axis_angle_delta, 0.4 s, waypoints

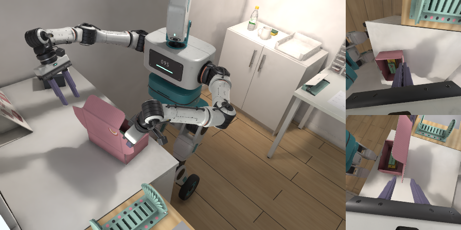R 577 -146 236, -9 40 -91, 99 8 -7, 50. L 554 171 184, -5 -41 -91, 99 8 -9, 2. Base. Camera 1056 665 973, -63 -40 -67, -61 79 10

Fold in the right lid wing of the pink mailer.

right position: 0.6 -0.7 -1.6; rotation: -0.10 0.93 0.35 1.1
left position: 0.0 0.0 0.0; rotation: -0.69 -0.40 0.60 0.1; gripper: 0.0
base: 0.0 0.0 0.0
